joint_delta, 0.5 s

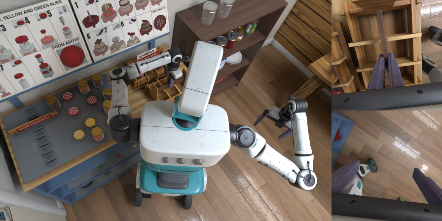R joints -60 56 83 132 -90 114 -140, 190 -484 1007, 0 0 -100, -50 -86 0, 128. L joints 75 14 -75 82 74 -99 10, 489 37 930, 0 1 -100, -82 -57 0, 8. Torso joints 399. Base. Camera -311 116 2054, 48 -5 -88, 4 -100 8

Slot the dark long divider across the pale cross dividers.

L491500495494492510495492 B500500500
